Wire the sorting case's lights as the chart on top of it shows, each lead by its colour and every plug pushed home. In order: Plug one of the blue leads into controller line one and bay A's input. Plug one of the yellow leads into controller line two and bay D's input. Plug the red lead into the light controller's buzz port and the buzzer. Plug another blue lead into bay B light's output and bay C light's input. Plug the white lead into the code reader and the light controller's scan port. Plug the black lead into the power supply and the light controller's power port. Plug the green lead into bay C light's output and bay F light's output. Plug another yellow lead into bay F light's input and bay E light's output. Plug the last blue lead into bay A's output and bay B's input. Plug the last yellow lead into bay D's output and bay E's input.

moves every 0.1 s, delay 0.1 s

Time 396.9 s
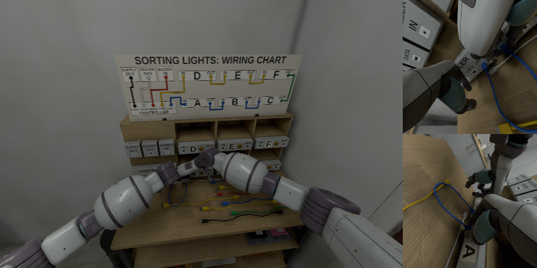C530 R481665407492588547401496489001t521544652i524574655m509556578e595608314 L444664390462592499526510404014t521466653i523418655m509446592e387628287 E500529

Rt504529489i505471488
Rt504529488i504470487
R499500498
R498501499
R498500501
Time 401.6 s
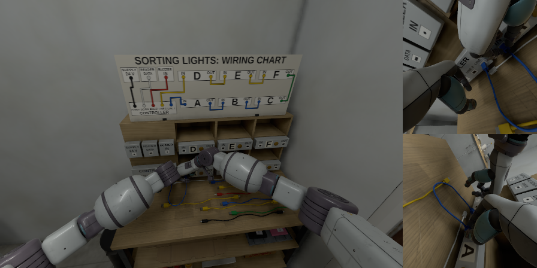C530 R481664408492588547401496489000t521544652i525574655m509556579e594609314 L445664390462592499526510404014t521466653i523418655m509446592e387628287 E500529

Rt503517495i500480493m500500499
Rt504520493i502477491
Rt505524491i504475490m500500501
Rt506529488i505471487
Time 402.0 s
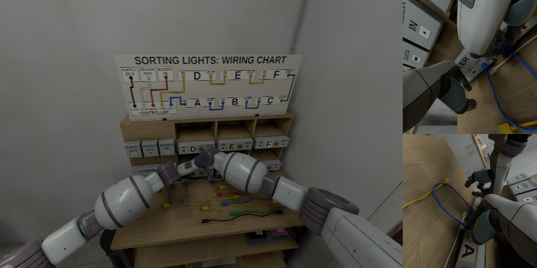C530 R481664408492588547401496489001t521543653i524573655m509556577e595609314 L445664390462592499526510404014t521466653i523418655m509446592e387628287 E500529

R500499499t507530488i506470487e501496502
R499500500i505470486
R499500500
R500500502t505524491i504476490
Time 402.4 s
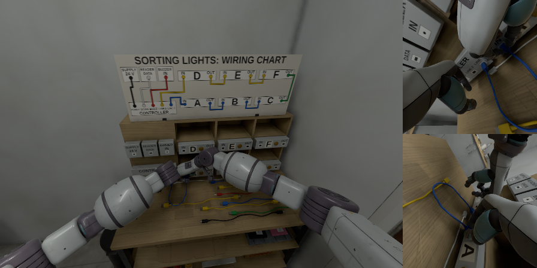C530 R480664408492588547401496489001t522544653i524573655m509556578e594608315 L444664390462592499526510404014t521466653i523418655m509446592e387628287 E500529

R500500503t505517494i503483494m500500499
R500501504t504515495i502485495
R500501505t504518494i503482494
R501502505t504521493i504479492m500500501
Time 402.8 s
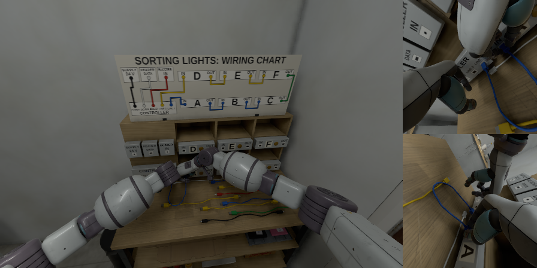C530 R480664409491588547401496489001t524543653i524573655m509556577e594608316 L445664390462592500526510404014t521466653i523418655m509446592e387628287 E500529

R501502506t503524491i504476490
R501502506t503527490i505473489
Rt503530488i505471487
Ri503470487
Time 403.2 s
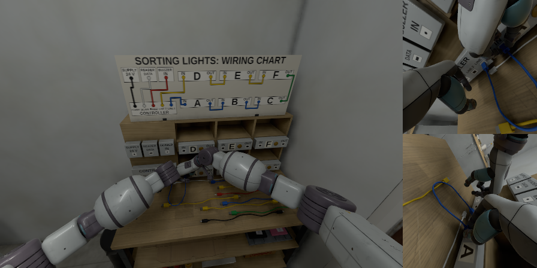C530 R480664410491588547401496489001t526543653i532573655m509556578e593608316 L444664390462592500526510404014t521466653i523418655m509446592e387628288 E500529

Ri497469486
Ri502470486
hold
R501502504
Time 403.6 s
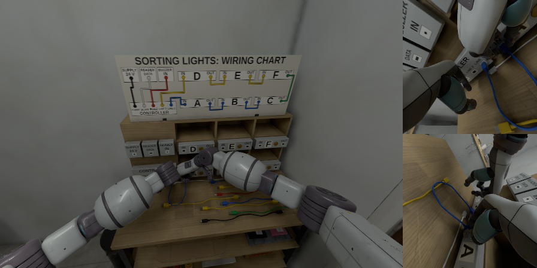C530 R480664410491588547401496489001t524543653i526573655m509556578e593608316 L445664390462592500526510404014t521466653i523418655m509446592e387628288 E500529

R501502503
R501501501
R501501500
R501501499
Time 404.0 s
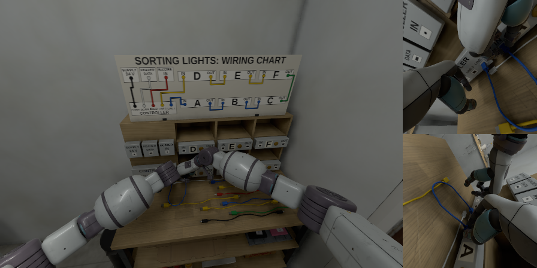C530 R480664409491588547401496489001t524543653i526573655m509556578e594608315 L445664390462592499526510404014t521466653i523418655m509446592e387628287 E500529

R501500498t504530488i503470487
hold
hold
hold
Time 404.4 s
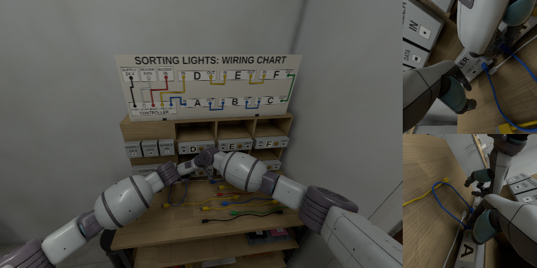C530 R480664409491588547401496489001t523544653i526573655m509556578e594608315 L445664390462592499526510404014t521466653i523418655m509446592e387628287 E500529

Rt503515495i501484494
Rt500499500i500499500
Ri501500500
Ri501500500
Rt501500500i500500499
Rt501499500i500500499
Rt501495500i500504500m500500501
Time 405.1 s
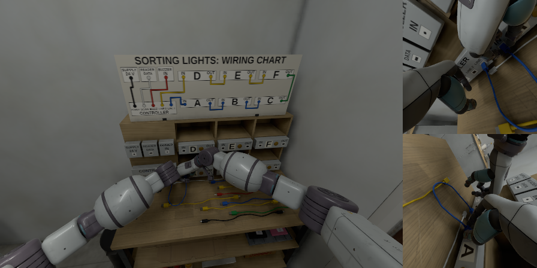C530 R480664409491588547401496489004t523542653i526576656m509556578e594608315 L445664390462592499526510404014t521466653i523418655m509446592e387628287 E500529

Rt499491500i498508500m500499506
R500500500t498493500m500499507
Ri497503499m500500507
Rm499500507
